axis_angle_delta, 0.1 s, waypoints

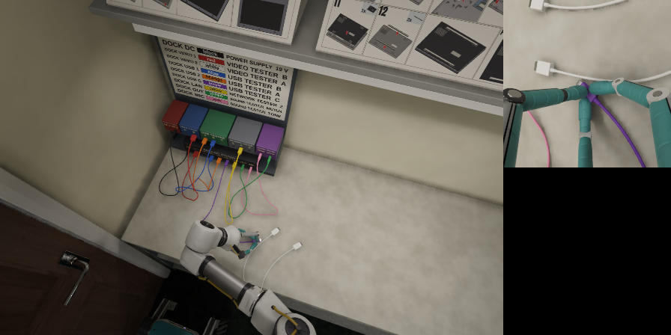R 550 -246 15, 32 -47 -82, -45 68 -57, 6, tips 0 -6 198, 10 4 198, -11 3 199. Base. Camera 300 -313 1097, 44 15 -88, 34 -94 1

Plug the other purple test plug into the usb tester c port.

position: 0.1 0.0 0.5; rotation: -0.30 0.63 0.72 0.3; gripper: 0.0; thumb: 0.0 0.0 0.0; index: -0.6 -0.1 -0.2; middle: 0.7 -0.1 -0.2
